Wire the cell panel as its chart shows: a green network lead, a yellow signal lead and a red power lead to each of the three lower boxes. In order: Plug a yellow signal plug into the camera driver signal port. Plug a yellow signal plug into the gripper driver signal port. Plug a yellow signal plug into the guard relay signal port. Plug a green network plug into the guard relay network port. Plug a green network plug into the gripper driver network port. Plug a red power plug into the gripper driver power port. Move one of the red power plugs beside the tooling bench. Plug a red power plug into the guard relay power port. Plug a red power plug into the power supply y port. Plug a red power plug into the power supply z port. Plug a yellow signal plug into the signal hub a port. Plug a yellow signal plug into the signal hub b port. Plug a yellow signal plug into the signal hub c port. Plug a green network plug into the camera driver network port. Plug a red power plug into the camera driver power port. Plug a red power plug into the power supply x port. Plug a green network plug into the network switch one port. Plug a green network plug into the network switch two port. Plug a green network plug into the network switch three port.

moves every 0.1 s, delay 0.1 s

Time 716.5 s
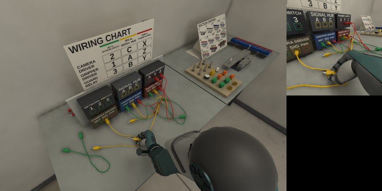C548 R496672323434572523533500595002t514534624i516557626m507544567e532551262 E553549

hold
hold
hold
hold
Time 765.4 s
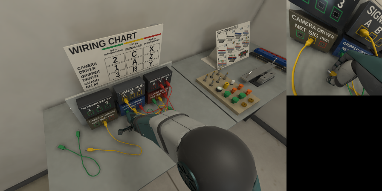C548 R483671341481598496479500598014t515527624i516567625m506543575e529554264 E553549

R506502500500500499500
R500500500500500500500
R497500500
Rm501500500
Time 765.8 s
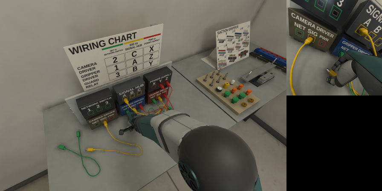C548 R484671341482598496478500598014t515527624i516567625m506543575e529554264 E553549

Rm501501500
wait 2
R500501500499502501500
R500502500499504503500t501505500i500496500
hold
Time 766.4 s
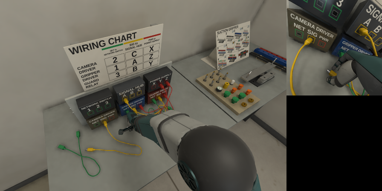C548 R484671341481598496480500598014t515527624i515567625m507544574e529554264 E553549

R500502500499502501500t500505500i500496500
R500501500t500505500i500496500
Rt500504500i500496500
Rt500502500i500496500
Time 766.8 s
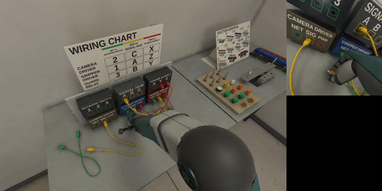C548 R484671341479598496482500598005t515533625i515562625m507544574e529554264 E553549

Rt500505499i501496499
Rt500510497i501491497m500500497
Rt501514496i502487496
Rm500500497
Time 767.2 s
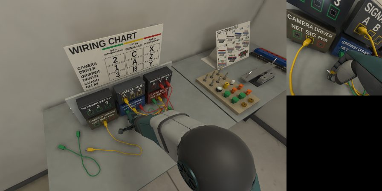C548 R484671341479598496482500598004t515534625i516560625m506544573e529554264 E553549

Rm500500497
Rm500500497
Rt501513496m500500497
hold
Rm500500497
hold
R498501498
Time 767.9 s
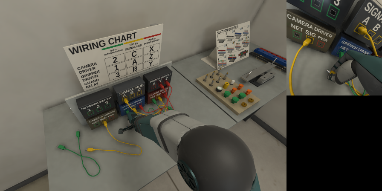C548 R484671341479598496482500598003t515534625i516560626m506545567e529554264 E553549

R495500497500500501500m500500497
R492500496500501502500
R490500495499502503500
R488500494499504505500m500500498
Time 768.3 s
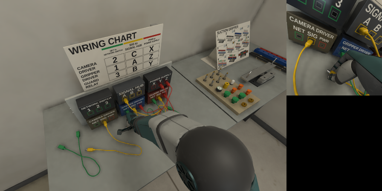C548 R482671340477597496483500599003t515534625i516560626m506545564e528554264 E553549

R487500493499506508500
R488500494499508509500
R488500495499508510500
R489500495500508510500
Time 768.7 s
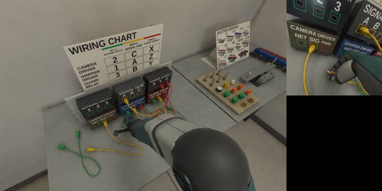C548 R476671338466594497492501600003t515534625i516560626m506545563e527554263 E553549

R490500496500508511500
R491501496500508511500
R492501497500508511500
R493501497500508511500
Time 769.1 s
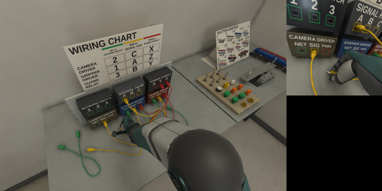C548 R472671336452588502504500600003t514535624i516560626m506545563e525554263 E553549

R494501497501507511500
R496501498502507511500
R498501499502507511500
R501502499502507511500
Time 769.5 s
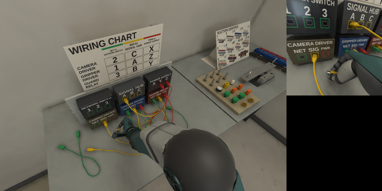C548 R469671336439579508514500599002t514536624i516560626m506545563e524556264 E553549

R503503499502507511500
R505503500502506510500
R506502501502506509500
R506501501502504507500
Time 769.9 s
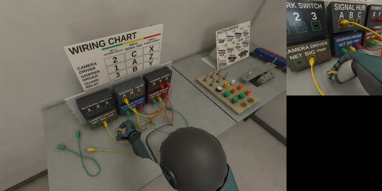C548 R470671336429569516523500597000t514537624i516559625m506545563e523558266 E553549

R505501500501503505500
R503501500
hold
hold
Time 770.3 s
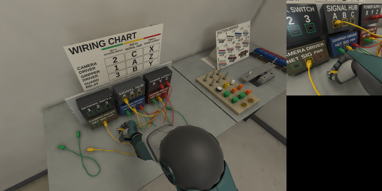C548 R472672336426564520527501596000t514537624i516559625m506545563e523559267 E553549

hold
hold
Rt503510497i502488496
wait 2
R501500501501500500500
hold
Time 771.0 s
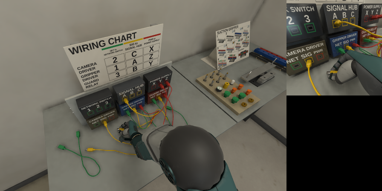C548 R472672336426564520527501596000t515537624i516558625m506545563e523559267 E553549

R502501502501501501500
R502502503501501502500
R503502504501502502500
R504501505501502503500
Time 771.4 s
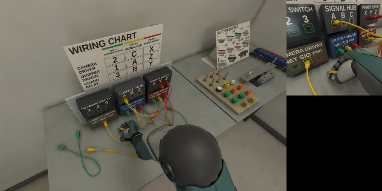C548 R472672338425563522528500596000t515536624i516558625m506545563e523560268 E553549

R504500505501502503500
R503501504
R502501503500501501500
R502501502500501501500t501508497i501492497
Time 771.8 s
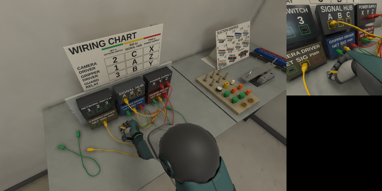C548 R474672339424561524530499595000t516536624i516558625m506545563e523561270 E553549

Rt500503499i500497499
Rt500499500i500501500
Rt500497500i500503500
Rt500495500i500505500
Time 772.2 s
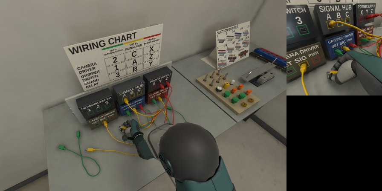C548 R474672340424560525531500595003t515535624i516559625m506545563e523562270 E553549

Rt500490500i499510500m500499505
Rt500490500i499508500m500499504
Rt500495500i500504500m500499508
hold
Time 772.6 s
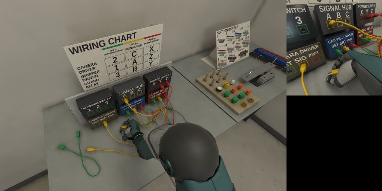C548 R474672340424560525531500595016t515525624i515569625m506544567e523562270 E553549

Rm500501504
Rm500500502
Rm500500502
Rm500500502
Rm500500503
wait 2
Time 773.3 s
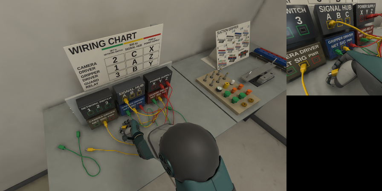C548 R474672340424560525531500595016t516525624i516569625m507543574e523562270 E553549

Rm499501501
Rm499501501
R500500500500499499500
R499498499501498497500
R499495499501497494500
R499493499501495492500
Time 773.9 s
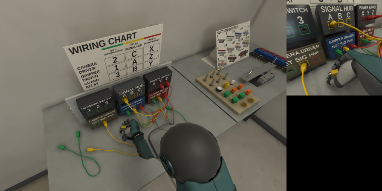C548 R474672339425562524529498596017t516525624i516569625m506544575e523561269 E553549

R500493500502494489500m500500499
R500495500502493487500
R500496500501492486500
R500496500500492486500
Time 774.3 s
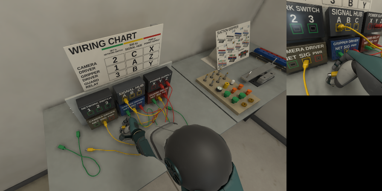C548 R474670339435573519519492598017t516525624i516569625m506544574e525558267 E553549

R500496501500492486500
R500496502500491487500
R500498501499491487500
R500497501499491487500
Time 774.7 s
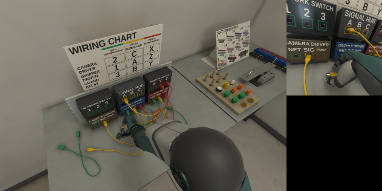C548 R475669340448585512505489599017t516525624i516569625m506544574e526555264 E553549

R501497501499491487500
R501498501498491487500
R500498502498490487500
R500498502498490487500
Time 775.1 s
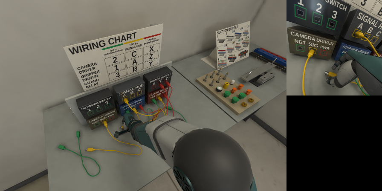C548 R476669340464593504490492599017t516525624i516569625m506544574e527553263 E553549

R500498501498491489500
R501499502498492490500
R501500502498493492500
R501501501498495494500
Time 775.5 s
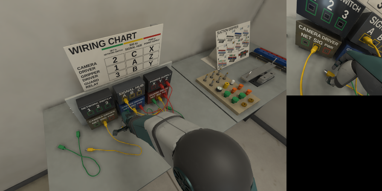C548 R477668340479598498476497597017t516525624i516569625m506544574e527553262 E553549

R500500500499497497500
hold
hold
R502502501499501500500
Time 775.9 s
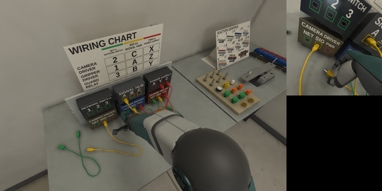C548 R477669340483598496473500596017t516525624i516569625m506544574e527554263 E553549

R503505501498502500500
R503506501
R502505501
R501503500
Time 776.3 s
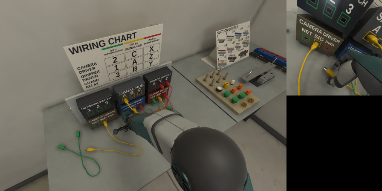C548 R478670341483598494474501597017t516525624i516569625m506544574e526554264 E553549

R500502500
R500501500
hold
Rt499505500i499496500
hold
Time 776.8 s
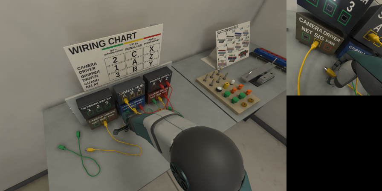C548 R478671341483598494474501597017t516525624i516569625m506544574e526555264 E553549

Rt500504500i500495500
Rt500504500i500495500
Rt500504500i500495500
Ri500495500
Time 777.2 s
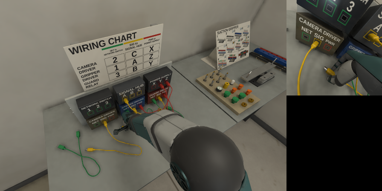C548 R478671341483598494474501597009t515530624i515564626m506544574e526555264 E553549

Rt500504500i501494500
Rt501504499i501495499
Rt501514495i502486494m500500498
Rt503523491i504478490m501500497
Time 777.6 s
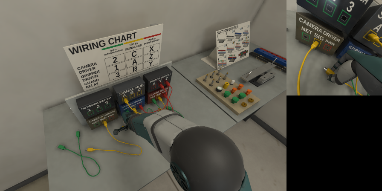C548 R478671341483598494474501597005t515532625i516560626m506544574e526555264 E553549

Rt503525490i505477489
Rt503525490i504476489m500500497
Rm500500497
Rm500500497
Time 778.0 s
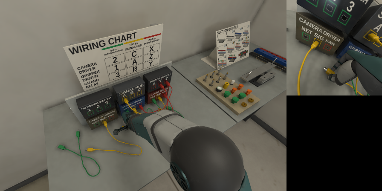C548 R478671341483598494474501597002t515534624i516559625m507544571e526555264 E553549

Rm500500497
hold
Rm500500497
hold
Rm500500497
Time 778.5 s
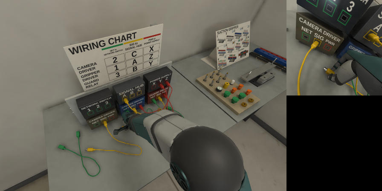C548 R478671341483598494474501597003t515534624i516559625m507544566e526555264 E553549

hold
R500499499
Rm500501499
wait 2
R499499498
R499498496501499500500
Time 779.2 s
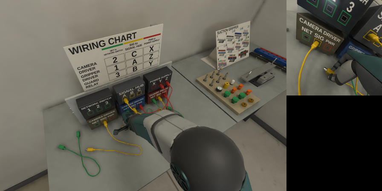C548 R478671341483598494474501597003t515534624i516559625m507545563e526555264 E553549

R500496491501498500500
R503496487
R506496482
R509497480
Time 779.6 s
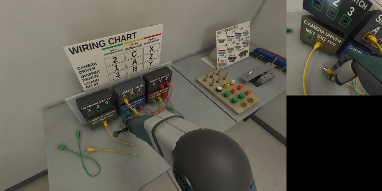C548 R478670337483598495473500596003t515534624i516559625m507545563e527553262 E553549

R511498480
R512499481
R514500483500502500500
R517501485499503501500
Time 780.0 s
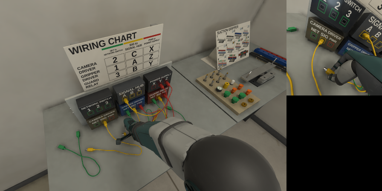C548 R482669329483598495473500596003t515534624i516559625m507545563e529549257 E553549

R520501489499505502500
R522500492499507502500
R523501498499508502500
R524502502500508502500
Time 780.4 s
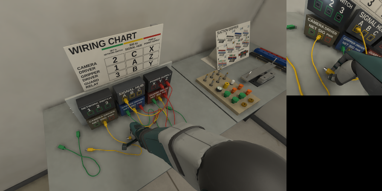C548 R490669324480598496479500598003t515534624i516559625m507545563e533546254 E553549

R521504504500507502500
R517504504500506502500
R513504504500505501500
R510503503
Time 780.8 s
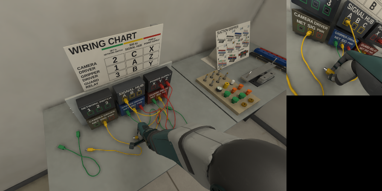C548 R498670326476597498490500599003t515534624i516559625m507545563e536546255 E553549

R505501502500502500500
R502500501
hold
hold
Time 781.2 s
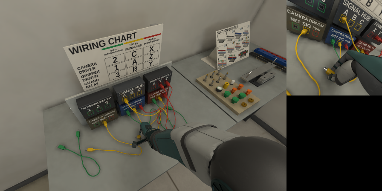C548 R500671327476597498493500600003t515534624i516559625m507545563e536546256 E553549

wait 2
R500500500500502501500t504521492i504481492
R500500500500503503500t504518494i503483494
R501501500500506505500t503516494i501485494
R502501500500507506500t503515495i500486495
